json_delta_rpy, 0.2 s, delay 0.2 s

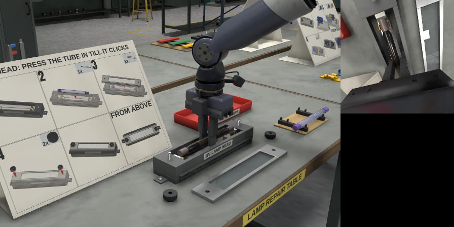R 519 -176 899, 0 0 -100, -76 65 0, 17. Base. Camera 549 700 1316, 7 -93 -37, -100 -7 0

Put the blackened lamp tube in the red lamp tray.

{"arm": {"position": {"x": -0.5, "y": -0.3, "z": 6.2}, "grip": 0.11}}
